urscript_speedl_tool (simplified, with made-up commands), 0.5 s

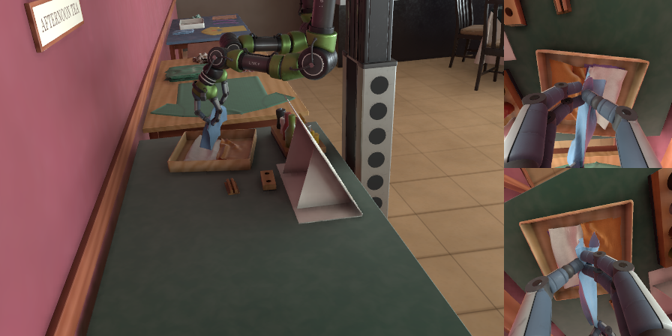R -170 556 1806, 2 100 0, 99 -2 -16, 0, tips 0 -14 144, 12 -2 144, -12 -3 145. L -197 563 1618, 1 100 0, -100 1 7, 0, tips 0 -1 143, 12 -16 144, -12 -11 146. Base. Camera 743, -3 42 90, 100 7 0

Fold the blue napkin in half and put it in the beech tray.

right: speedl(in_tool([-0.018, -0.069, 0.020, 0.00, 0.00, 0.00]), a=5)
right: rq_move(255)
right: set_thumb([0.000, 0.000, 0.000])
right: set_index([0.000, 0.000, 0.000])
right: set_middle([0.000, 0.000, 0.000])
left: speedl(in_tool([0.011, 0.070, 0.029, 0.00, 0.00, 0.00]), a=5)
left: rq_move(255)
left: set_thumb([0.000, 0.000, 0.000])
left: set_index([0.000, 0.000, 0.000])
left: set_middle([0.000, 0.000, 0.000])
set_base([0.000, 0.000, 0.000])
